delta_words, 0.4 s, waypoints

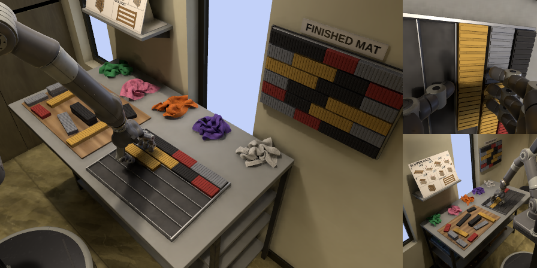R -243 917 920, 19 96 22, 63 -29 72, 54, tips 0 -38 175, 30 40 178, 0 40 178, -30 41 178. Base. Camera 955, 0 66 75, 100 -1 0

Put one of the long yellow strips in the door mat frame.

R left 4 up 24 away 2 open 13t500489502r500500500 B500500500
